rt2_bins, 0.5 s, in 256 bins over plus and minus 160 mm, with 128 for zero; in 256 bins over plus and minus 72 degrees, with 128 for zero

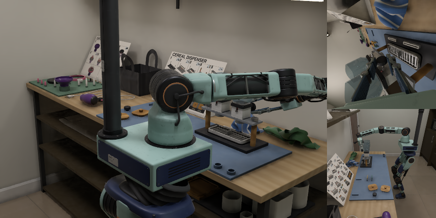R 639 161 164, -24 88 -41, 1 -43 -91, 33. Base. Camera -714 -842 669, 62 73 -30, 76 -65 1

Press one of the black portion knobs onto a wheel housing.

0 122 129 129 128 128 128 198 128 128 128
